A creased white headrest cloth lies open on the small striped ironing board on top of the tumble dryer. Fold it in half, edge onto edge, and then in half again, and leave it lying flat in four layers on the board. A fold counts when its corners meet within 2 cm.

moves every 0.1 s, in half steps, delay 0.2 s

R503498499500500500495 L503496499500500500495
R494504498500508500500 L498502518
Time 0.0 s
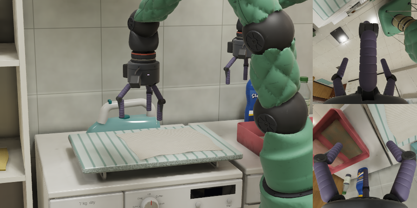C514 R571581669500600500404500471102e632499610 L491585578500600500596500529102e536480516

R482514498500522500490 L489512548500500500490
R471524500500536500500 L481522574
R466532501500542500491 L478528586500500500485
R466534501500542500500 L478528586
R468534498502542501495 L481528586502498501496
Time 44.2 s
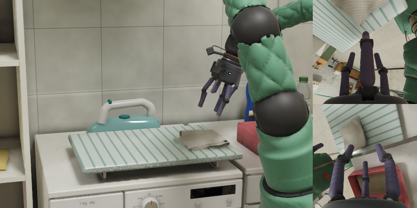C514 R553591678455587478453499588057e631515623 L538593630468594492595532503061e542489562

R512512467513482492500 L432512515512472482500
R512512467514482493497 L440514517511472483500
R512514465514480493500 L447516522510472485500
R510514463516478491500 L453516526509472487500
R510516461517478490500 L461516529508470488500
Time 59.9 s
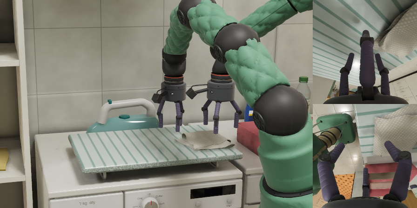C514 R550605629499600500427499569097e621498597 L512614665500600501599500487070e526514586

R585448502499464497500 L444424450500476500500
R590452503499466497503 L436422445500474500518
R599458504500466500500 L429420437498470499500
R599466504500468500500 L427420436498468499500
R571478502500476500500 L449442451499476502500
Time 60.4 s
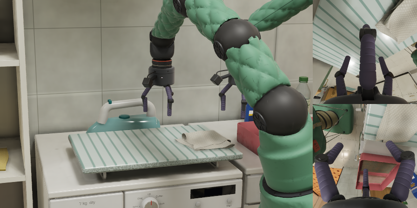C514 R569593630499600500411499545102e637489593 L499598655500600501600500505102e522506575

R538488501 L473468472
R512496501
hold
R503498499
L504496498500500500500
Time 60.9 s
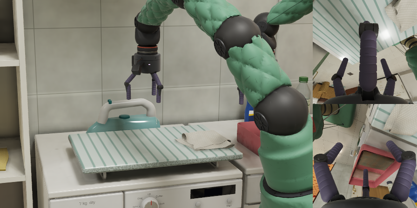C514 R578591631499600500406499535102e644487591 L492591649500600500599500515102e520503570

hold
hold
hold
hold
hold
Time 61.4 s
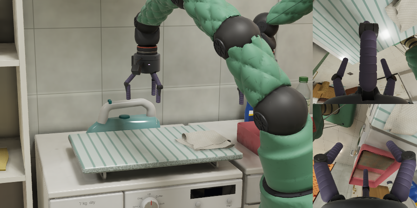C514 R578591631499600500407499536102e644487591 L492591649500600500599500516102e520503570

hold
hold
hold
hold
hold
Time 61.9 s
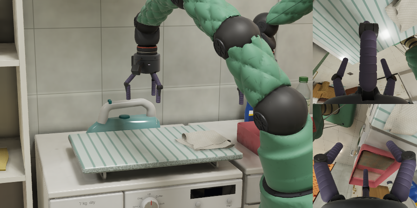C514 R578591631499600500407499536102e644487591 L492591649500600500599500515102e520503570

done
